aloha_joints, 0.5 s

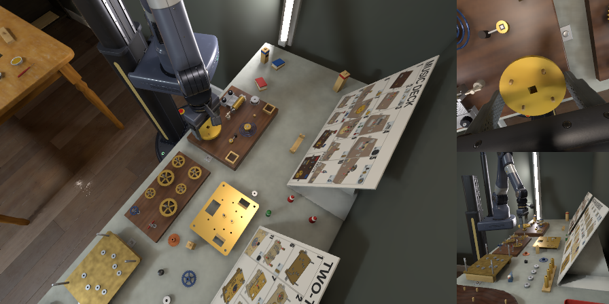R joints 53 29 118 0 33 -30, 247 -246 73, 0 0 -100, -39 -92 0, 86. Torso joints 505. Base. Camera 470 -598 720, -18 39 -90, 96 27 -8
[0.921, 0.503, 2.059, -0.002, 0.578, -0.523, 0.78, 0.505, 0.000, 0.000, 0.000]

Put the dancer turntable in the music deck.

[0.927, 0.537, 2.062, 0.015, 0.542, -0.552, 0.70, 0.505, 0.000, 0.000, 0.000]
